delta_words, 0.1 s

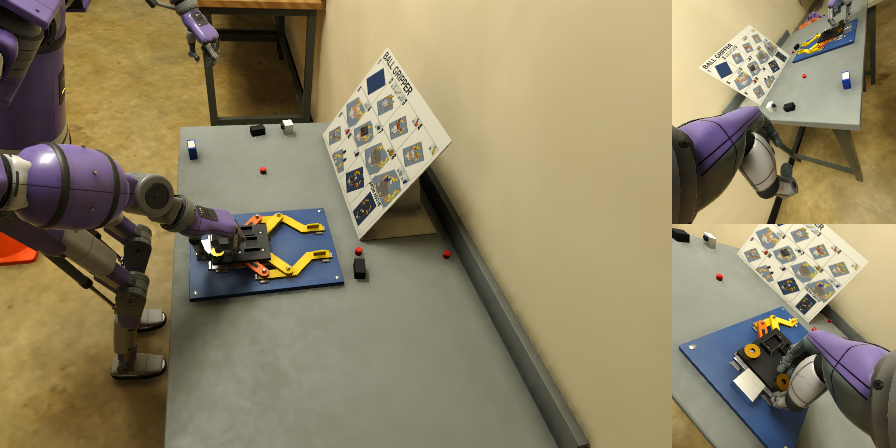R -170 682 590, 0 100 -1, 89 0 46, 29, tips 15 25 124, 24 68 125, 6 69 125, -10 40 66. L -324 618 1244, -1 100 -1, -83 -1 55, 17, tips 17 -25 107, 17 -69 108, 6 -44 74, -10 -40 66. Base. Camera 1575, 7 70 71, 100 -10 0

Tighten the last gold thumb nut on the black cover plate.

R right 1 near 1 ccw 11 close 1t500500500i500499500m500499500r500500500 L right 0 open 1t500500500i500500500m500500500r500500499
